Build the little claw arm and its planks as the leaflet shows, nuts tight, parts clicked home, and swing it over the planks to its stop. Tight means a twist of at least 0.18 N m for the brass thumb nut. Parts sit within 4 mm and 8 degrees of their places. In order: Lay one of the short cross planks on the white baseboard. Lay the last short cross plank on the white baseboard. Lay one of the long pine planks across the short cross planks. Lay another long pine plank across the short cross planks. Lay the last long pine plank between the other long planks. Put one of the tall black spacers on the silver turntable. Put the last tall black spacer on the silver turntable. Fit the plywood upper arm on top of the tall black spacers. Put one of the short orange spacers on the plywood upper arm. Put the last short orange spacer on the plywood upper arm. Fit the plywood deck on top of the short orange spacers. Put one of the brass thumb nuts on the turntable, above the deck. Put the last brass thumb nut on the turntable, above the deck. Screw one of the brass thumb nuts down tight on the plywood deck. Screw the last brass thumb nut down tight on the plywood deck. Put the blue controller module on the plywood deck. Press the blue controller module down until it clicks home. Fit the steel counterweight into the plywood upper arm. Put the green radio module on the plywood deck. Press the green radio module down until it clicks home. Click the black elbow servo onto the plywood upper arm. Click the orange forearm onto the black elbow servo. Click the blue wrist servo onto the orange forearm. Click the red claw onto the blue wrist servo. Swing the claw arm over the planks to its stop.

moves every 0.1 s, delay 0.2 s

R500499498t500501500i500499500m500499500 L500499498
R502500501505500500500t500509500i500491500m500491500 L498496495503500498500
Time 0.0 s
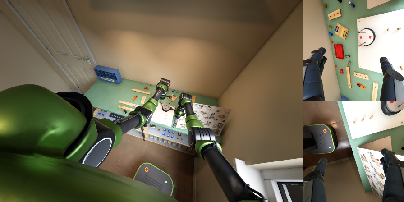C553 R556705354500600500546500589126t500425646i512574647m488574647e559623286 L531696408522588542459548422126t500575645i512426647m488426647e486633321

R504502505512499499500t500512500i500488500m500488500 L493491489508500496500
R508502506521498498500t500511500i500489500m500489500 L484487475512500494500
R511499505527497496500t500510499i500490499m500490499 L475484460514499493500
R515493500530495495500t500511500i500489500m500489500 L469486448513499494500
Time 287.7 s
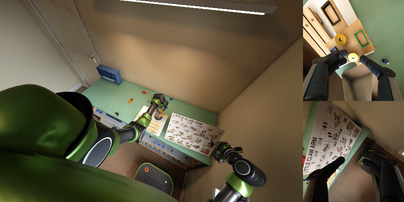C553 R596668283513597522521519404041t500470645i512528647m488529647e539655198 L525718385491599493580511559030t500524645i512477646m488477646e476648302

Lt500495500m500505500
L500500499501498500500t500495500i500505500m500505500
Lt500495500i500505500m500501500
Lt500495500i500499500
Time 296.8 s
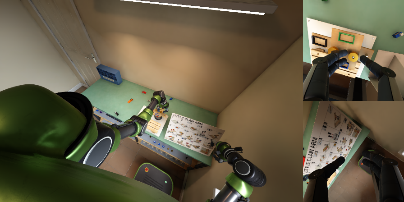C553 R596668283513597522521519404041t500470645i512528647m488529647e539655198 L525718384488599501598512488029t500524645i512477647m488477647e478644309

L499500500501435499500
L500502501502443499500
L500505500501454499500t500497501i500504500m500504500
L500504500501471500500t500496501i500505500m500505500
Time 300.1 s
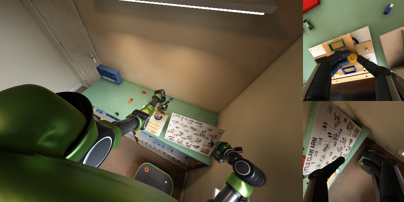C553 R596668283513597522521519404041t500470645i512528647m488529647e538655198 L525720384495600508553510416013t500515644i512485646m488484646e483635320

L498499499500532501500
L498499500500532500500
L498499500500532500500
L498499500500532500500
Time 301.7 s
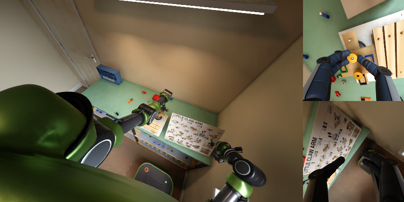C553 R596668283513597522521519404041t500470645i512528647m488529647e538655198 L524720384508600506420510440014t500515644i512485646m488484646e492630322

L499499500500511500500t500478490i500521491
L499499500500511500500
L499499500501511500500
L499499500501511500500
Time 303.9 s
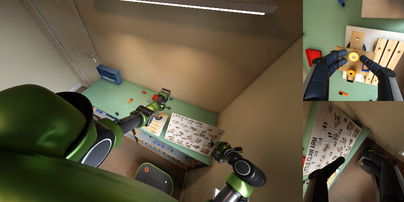C553 R596668283513597522521519404041t500470645i512528647m488529647e538655197 L524718384502599514476514404032t500526645i512476647m488477646e487633321

L501499499501436499500
L501499499500436499500
L501499500500437499500
L501499500499437499500
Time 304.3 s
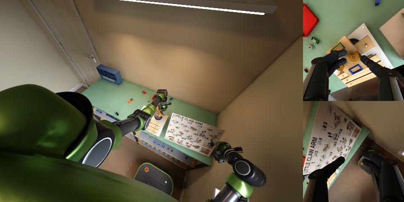C553 R596668283513597522521519404041t500470645i512528647m488529647e539655198 L525718384492599514549516414032t500526645i512476647m488476646e482638316

L500500501499436498500
L500499501500436497500
L499499501500436497500
L499499500501437497500
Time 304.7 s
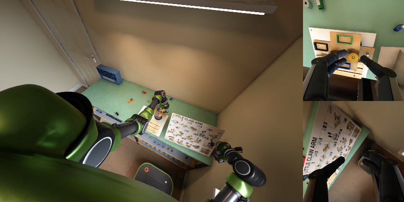C553 R596668283513597522521519404041t500470645i512528647m488529647e538655198 L525718384486599503595515472032t500525645i512476647m488476646e479643310

L499499500501438497500t500501500i500499500m500499500
L499496500502445498500
L500492500502455499500
L500487500501472499500
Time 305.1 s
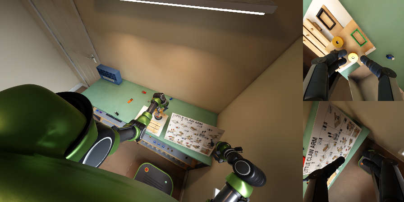C553 R596668283513597522521519404041t500470645i512528647m488529647e539655198 L525718385490599494589512544033t500526645i512476647m488476646e476647303

L498483500500485500500
L488486505500490500500
L477492510500488500500
L468497515500485500500
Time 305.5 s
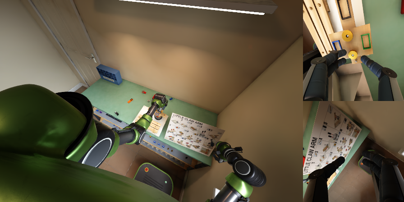C553 R596668283513597522521519404041t500470645i512528647m488529647e539655198 L525714385493599492570511571034t500526645i512475647m488475646e476648301

L467499516500485500500
L476505511500489500500t500496499i500503499m500503499
L488510505t500499500i500501500m500501500
L497514500t500495499i500504499m500504499
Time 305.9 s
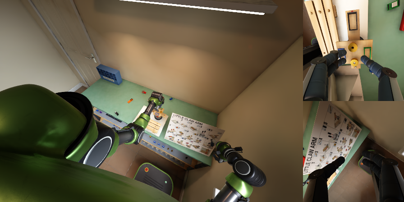C553 R596668283513597522521519404041t500470645i512528647m488529647e539655198 L515713390494599491557511581034t500526645i512475647m488475646e473649302

L500513499t500499501i500502501m500502501
L500510499t500497501i500504501m500503501
L500506499501502501500t500497501i500504501m500503501
L500503499501512500500t500496500i500505500m500505500
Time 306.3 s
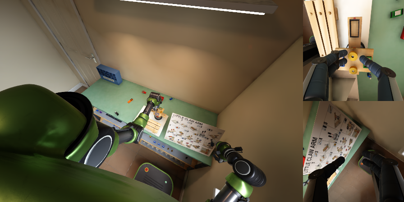C553 R596668283513597522521519404041t500470645i512528647m488529647e539655198 L513717391495599490554511583028t500523645i512478646m488478646e473648303

L500501498500524500500t500495500i500506500m500505500
L500500498500539500500t500495500i500506500m500500499
L500499498500549500500t500495500i500506500m500499500
L501499498500555500500t500496498i500504498m500504498
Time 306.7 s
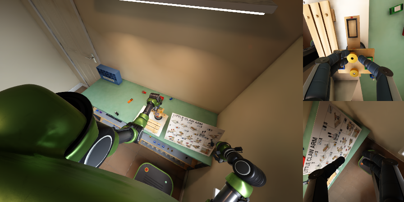C553 R596668283513597522521519404041t500470645i512528647m488529647e539655198 L513719391493599492568511573019t500519646i512483647m488482647e473648304

L501499497500558499500t500490495i500508496m500509497
L500499497500558499500t500485493i500512495m500513496
L499499497500558499500t500486494i500511495m500511497
L499499497500558500500m500511497
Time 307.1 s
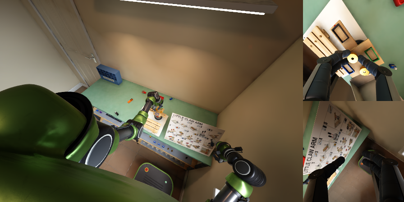C553 R596668283513597522521519404041t500470645i512528647m488529647e539655197 L514719390489599498598511517016t500517645i512485647m488482646e473645309

L499498497500559500500t500485493i500511495m500512496
L499498497499559500500t500484493i500512495
L498498497499558500500
L498498498499558500500
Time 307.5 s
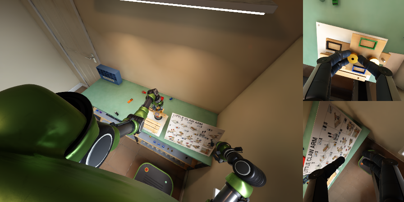C553 R596668283513597522521519404041t500470645i512528647m488529647e538655197 L513719390490599505590511458015t500517645i512486646m488483646e475641315

L497498498500558500500
L497498498500558500500
L497498499500558500500
L497498499500558501500
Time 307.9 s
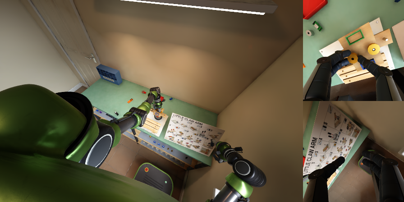C553 R596668283513597522521519404041t500470645i512528647m488529647e538655197 L513719389497599510534511407015t500517644i512486646m488483646e480633324

L496498500500558501500
L496498500500558501500
L496498501500558501500
L497498501500558501500
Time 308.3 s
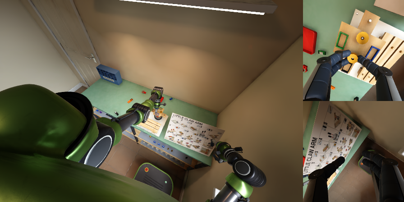C553 R596668283513597522521519404041t500470645i512528647m488529647e538655197 L513719389504599510467511406015t500517644i512485646m488483646e484630326

L497498501501558500500
L497498502501558500500
L497499502501558500500
L498498503501559501500
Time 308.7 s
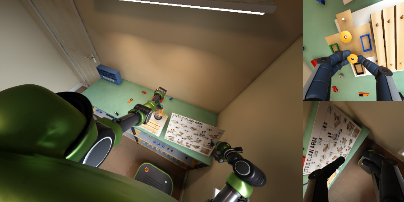C553 R596668283513597522521519404041t500470645i512528647m488529647e538655197 L512719389509599506420511441015t500517644i512485646m488483646e485631324

L499498503501559500500
L499498503501559500500
L500498503501558500500
L500498502502558500500
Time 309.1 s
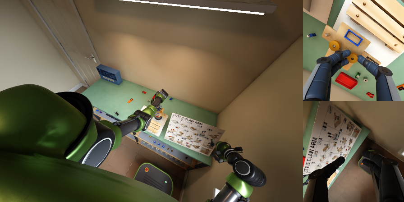C553 R596668283513597522521519404041t500470645i512528647m488529647e538655198 L512719390511599497402511515015t500516644i512485646m488483646e483639314

L501498502502558499500t500486494m500514495
L501498502501559499500
L501498502501559499500
L502498501501558499500
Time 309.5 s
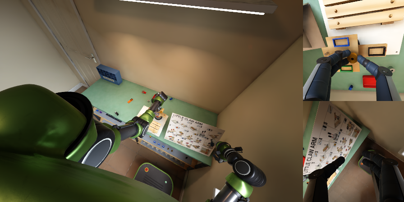C553 R596668283513597522521519404041t500470645i512528647m488529647e538655198 L512719390507599491434511574015t500516644i512485646m488483646e479645307

L502498501501557499500
L502498501501550499500
L501498500501541499500
L501498500501526499500
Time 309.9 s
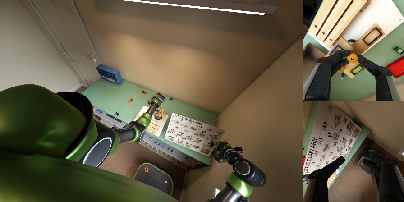C553 R596668283513597522521519404041t500470645i512528647m488529647e539655198 L513719391500599488496512599015t500516644i512485646m488483646e475648303

hold
L500498500501504500500
hold
hold
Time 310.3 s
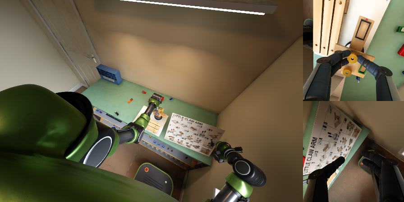C553 R596668283513597522521519404041t500470645i512528647m488529647e539655198 L513719391497599489526511596015t500516644i512485646m488483646e474648302

Lt500490496i500510496m500511496
Lt500496499i500503499m500504499
Lt500501500i500499500m500499500
Lt500502500i500498500m500498500
Lt500504500i500497500m500497500
Lt500504500i500497500m500497500
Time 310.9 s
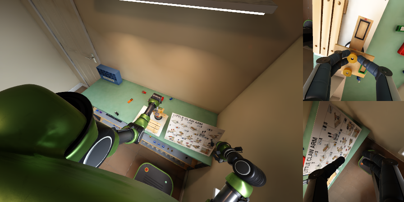C553 R596668283513597522521519404041t500470645i512528647m488529647e539655198 L513719391497599490526510596018t500517644i512483647m488480647e474648302

Lt500502500
hold
L500499498500498500500t500501500i500497499
L499497498500487500500t500502501i500498500
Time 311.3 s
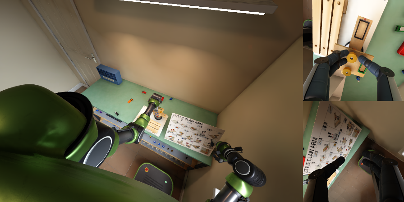C553 R596668283513597522521519404041t500470645i512528647m488529647e539655198 L513719391497599490526510596025t500521644i512480647m488477647e474648302

L499495498499473500500t500503501i500498500
L498495499499456500500
L498496499499444500500
L497498499500437500500
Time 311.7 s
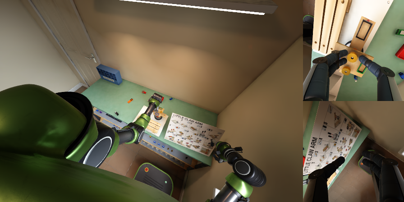C553 R596668283513597522521519404041t500470645i512528647m488529647e539655198 L513718391499599489507511599028t500523645i512478647m488477647e475648303

L498498500500435500500
L498499499499434500500
L498499499499434499500
L498499498499434499500
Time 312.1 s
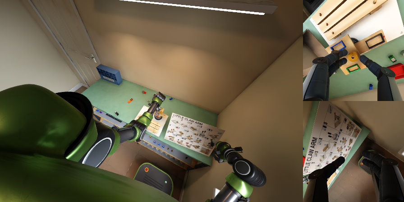C553 R596668283513597522521519404041t500470645i512528647m488529647e539655198 L512718391508599490439512579029t500524645i512478647m488477647e479644308

L498499497499434499500
L499498497499434499500
L499498497500434499500
L500499497500434499500
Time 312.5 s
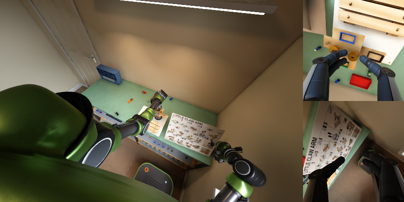C553 R596668283513597522521519404041t500470645i512528647m488529647e538655198 L512718390515599499402515512029t500524645i512478647m488477647e483639315

L500499497500435499500
L500499497500435499500
L500498498500434499500
L501499498499434500500
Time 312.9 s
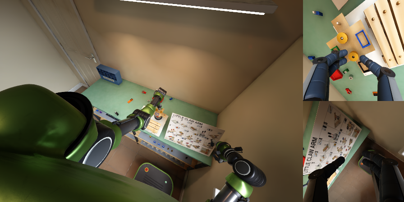C553 R596668283513597522521519404041t500470645i512528647m488529647e538655198 L513718390512599510422516440029t500524645i512478647m488477647e483636320

L501499498499434500500
L501499499499434500500
L501499499499434499500
L502499499499434499500
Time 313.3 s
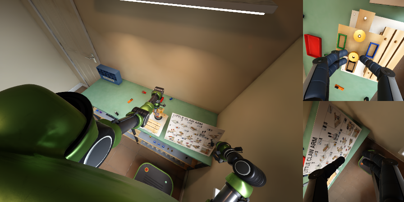C553 R596668283513597522521519404041t500470645i512528647m488529647e539655198 L513718390501599516487516402029t500524645i512478647m488477647e481635322

L501499499498434499500
L501499500499434498500
L501499500499434498500
L500499500499434498500
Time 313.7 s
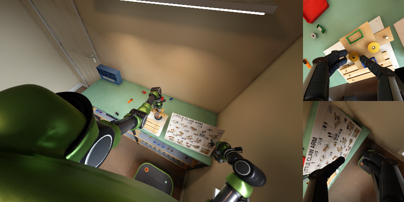C553 R596668283513597522521519404041t500470645i512528647m488529647e539655198 L513717390490599511561515422029t500524645i512478647m488477647e477638318

L500499501500434498500
L499499501500435498500
L500499501501435498500
L499499500501435498500
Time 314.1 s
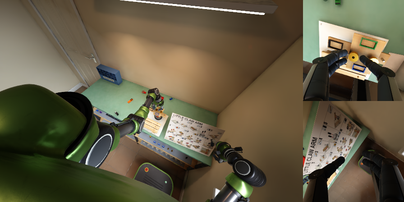C553 R596668283513597522521519404041t500470645i512528647m488529647e539655198 L514717390487599501598513488029t500524645i512478647m488477647e474644311

L499500500502436499500
L499502500501443499500
L500504500501453499500t500496500i500504500m500505500
L500504500501470499500i500505500
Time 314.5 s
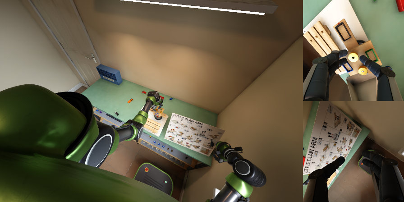C553 R596668283513597522521519404041t500470645i512528647m488529647e539655198 L513718391491599492579512560029t500524645i512478647m488477647e473648304

Lt500495500i500505500m500505500
Lt500495500i500505500m500506500
Lt500495500i500505500m500501500
L500499499t500499500i500501500m500502500
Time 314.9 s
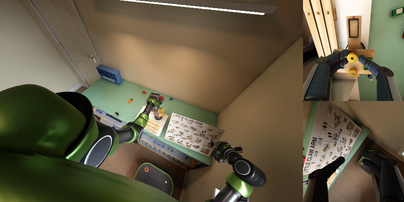C553 R596668283513597522521519404041t500470645i512528647m488529647e539655198 L513719391495599491555511583020t500519645i512482647m488481647e473648303

Lt500494498i500505498m500506498
Lt500488495i500509496m500511496
L500500499500502500500
L500499499500512500500t500488495i500510497m500511496
L500499498500524500500t500489496m500511496
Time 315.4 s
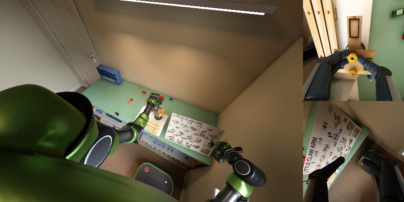C553 R596668283513597522521519404041t500470645i512528647m488529647e539655198 L513719391495599491555511583016t500517645i512484646m488483647e473648303

L500499498500538501500
L501499497500549500500t500488496m500511496
L501499497500555500500t500487495m500512496
L500499497500558499500t500485494i500510496m500513496
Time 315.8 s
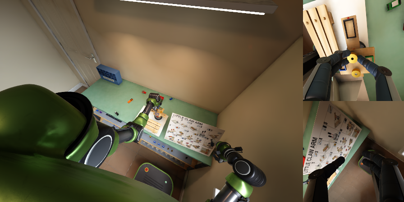C553 R596668283513597522521519404041t500470645i512528647m488529647e539655198 L513719391491599493577511563015t500516645i512485646m488484646e473647305

L500499497500558499500i500511496
L499499497500559499500
L499499497500559500500t500484493i500512495m500513495
L499499497499559500500
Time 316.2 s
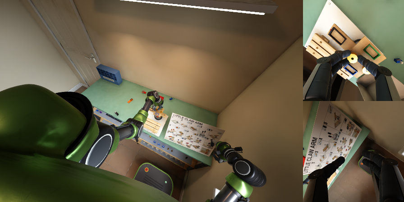C553 R596668283513597522521519404041t500470645i512528647m488529647e538655197 L514719390489599500599511501014t500516645i512485646m488484647e473644311

L498499498499558500500
L498499498499558500500
L497499498500558500500
L497499498500558500500
